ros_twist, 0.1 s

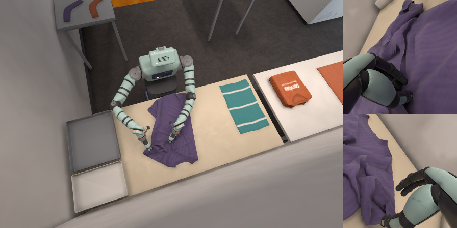R 692 -276 107, 0 0 -100, 98 21 0, 48, tips 12 9 105, 18 70 105, 3 70 105. L 678 -80 13, 0 0 -100, -71 71 0, 11, tips 13 -27 104, 18 -51 105, 3 -51 105. Base. Camera 937 -197 1430, -32 12 -94, 29 96 3

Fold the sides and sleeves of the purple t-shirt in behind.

right_twist: {linear: {x: 0.044, y: 0.037, z: -0.023}, angular: {x: 0.00, y: 0.00, z: -0.18}}
right_gripper: {position: 0.047}
right_thumb: {thumb_x: 0.000, thumb_y: 0.000, thumb_z: 0.000}
right_index: {index_x: 0.000, index_y: 0.000, index_z: 0.000}
right_middle: {middle_x: 0.000, middle_y: 0.000, middle_z: 0.000}
left_twist: {linear: {x: 0.000, y: 0.000, z: 0.000}, angular: {x: 0.00, y: 0.00, z: 0.00}}
left_gripper: {position: 0.012}
left_thumb: {thumb_x: 0.000, thumb_y: 0.000, thumb_z: 0.000}
left_index: {index_x: 0.000, index_y: 0.000, index_z: 0.000}
left_middle: {middle_x: 0.000, middle_y: 0.000, middle_z: 0.000}
cmd_vel: {linear: {x: 0.000, y: 0.000}, angular: {z: 0.00}}
